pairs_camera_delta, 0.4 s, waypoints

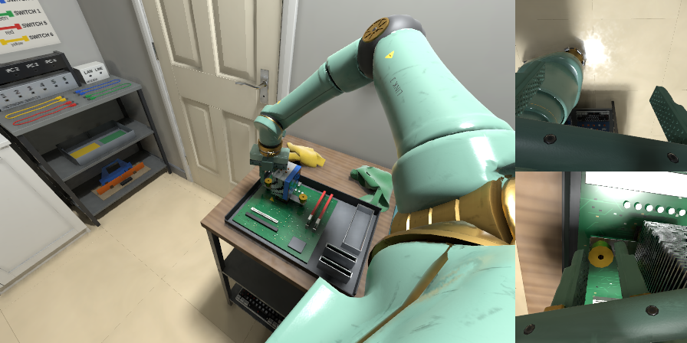R 36 26 708, 0 73 68, 98 15 -16, 28. L -488 474 1, -1 73 68, -69 -50 53, 110. Base. Head -43 43. Camera 567, 0 -73 -68

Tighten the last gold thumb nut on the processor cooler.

R: position x=+0 y=-1 z=+0 rotation rx=+0.0 ry=-37.3 rz=-34.8 | L: position x=+0 y=+0 z=+0 | base forward=+0 left=+0 turn_left=+0.0
